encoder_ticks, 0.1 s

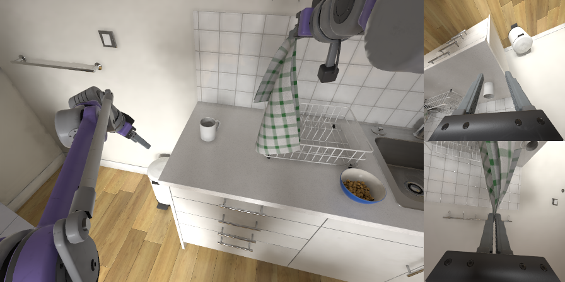R joints -12 0 50 -2 20 2, 566 -57 563, 89 19 -41, -21 98 0, 4. L joints 31 7 96 22 71 -55, 490 379 203, 40 -14 -91, 34 94 0, 50. Torso joints 332. Camera 37 18 707, 71 16 -69, 22 -98 0
1906,2048,2619,2025,2277,2065,4,2400,2132,3138,2299,2860,1424,50,332

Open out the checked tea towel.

1906,2048,2619,2025,2277,2065,6,2400,2131,3138,2299,2860,1424,50,332
